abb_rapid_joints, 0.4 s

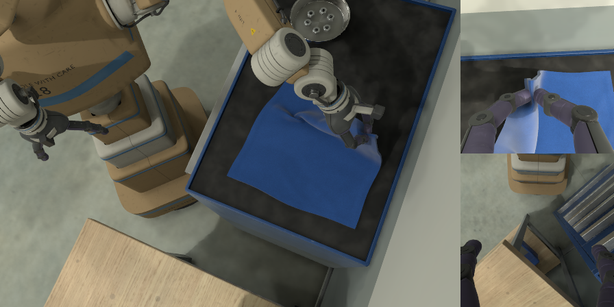R joints 141 -10 -92 84 -84 49 96, 284 4 1120, 0 0 -100, 0 100 0, 126, tips 0 -74 146, 0 74 147. L joints -38 145 19 65 -58 22 -114, 523 593 1094, 37 36 -86, 70 -71 0, 1, tips 0 3 146, 0 -14 146. Torso joints 470. Camera 715 351 1947, -30 -3 -95, 37 92 -15
T_ROB_R: MoveAbsJ [140.9,-9.8,-92.0,83.9,-83.7,49.2,95.7], vmax, fine, tool0;
T_ROB_R: g_MoveTo 126.1;
T_ROB_R: Set_thumb [0.0,-74.4,146.1];
T_ROB_R: Set_index [0.0,73.6,146.7];
T_ROB_L: MoveAbsJ [-38.2,144.5,19.2,65.2,-57.6,22.2,-113.6], vmax, fine, tool0;
T_ROB_L: g_MoveTo 0.7;
T_ROB_L: Set_thumb [0.0,3.4,145.6];
T_ROB_L: Set_index [0.0,-13.9,146.1];
Set_torso [469.6];

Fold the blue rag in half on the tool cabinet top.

T_ROB_L: MoveAbsJ [-37.8,144.5,19.2,65.5,-57.8,22.2,-113.6], vmax, fine, tool0;
T_ROB_L: g_MoveTo 0.0;
T_ROB_L: Set_thumb [0.0,-26.2,125.0];
T_ROB_L: Set_index [0.0,29.3,116.7];
